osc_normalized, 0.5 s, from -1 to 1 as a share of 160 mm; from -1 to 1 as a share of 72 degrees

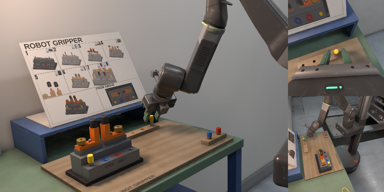R 632 -9 922, 56 -31 -77, -49 -87 0, 36. Base. Camera -28 998 1308, 55 -80 -25, -83 -55 -6

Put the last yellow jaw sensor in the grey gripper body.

[-0.002, -0.001, 0.029, 0.000, 0.000, 0.000, 0.99, 0.000, 0.000, 0.000]
